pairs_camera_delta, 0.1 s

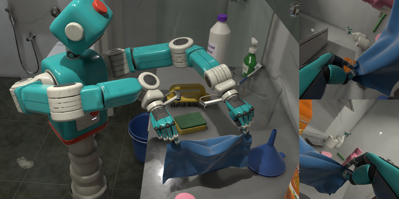R 61 104 710, 34 93 15, 17 10 -98, 0, tips 10 27 80, 12 36 82, 4 30 42, -7 28 37, -14 28 33. L 238 83 746, 33 93 15, -18 -9 98, 0, tips 10 -27 81, 11 -37 82, 4 -30 41, -7 -28 37, -14 -28 34. Camera 654, 1 -82 -58

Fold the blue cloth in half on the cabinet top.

R: position x=+0 y=-4 z=+0 thumb thumb_x=+2 thumb_y=+9 thumb_z=-3 index index_x=+1 index_y=-10 index_z=-5 middle middle_x=+0 middle_y=+0 middle_z=+0 ring ring_x=+0 ring_y=-1 ring_z=+1 little little_x=+0 little_y=+0 little_z=+0 | L: position x=-1 y=-4 z=+0 thumb thumb_x=+1 thumb_y=-10 thumb_z=-4 index index_x=+2 index_y=+10 index_z=-4 middle middle_x=+0 middle_y=+0 middle_z=+0 ring ring_x=+0 ring_y=+1 ring_z=+0 little little_x=+0 little_y=+1 little_z=+1
